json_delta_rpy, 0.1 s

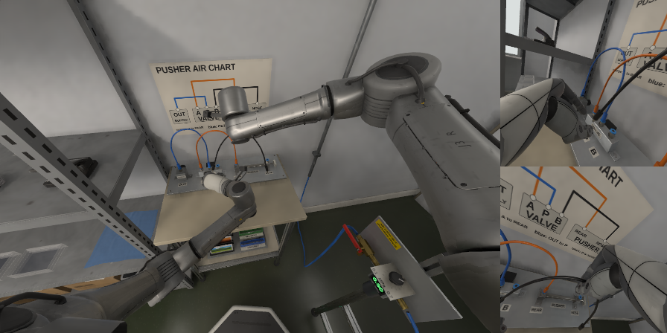R 710 73 290, 14 -1 -99, 98 -12 14, 0, tips 17 44 135, 18 55 135, 7 48 67, -11 46 60. L 652 197 115, 80 21 -56, 8 -97 -25, 13, tips 15 -30 134, 17 -71 136, 7 -47 80, -11 -43 71. Base. Head 3 44. Camera 139 5 670, 71 4 -70, 5 -100 0

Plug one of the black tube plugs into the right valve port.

{"left": {"grip": 0.12}, "base": {"forward": 2.1, "left": 0.0, "turn_left": -0.1}}
